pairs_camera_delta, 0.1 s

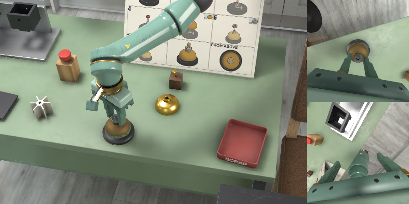R -331 -450 1561, 6 66 75, -52 -62 58, 110. L -103 40 1358, 6 66 75, -74 -48 48, 36. Base. Camera 1114, -6 -66 -75

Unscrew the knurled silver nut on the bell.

R: position x=+0 y=+0 z=+0 | L: position x=+0 y=+0 z=+0 rotation rx=+1.5 ry=+16.4 rz=+18.8 | base forward=+0 left=+0 turn_left=+0.0
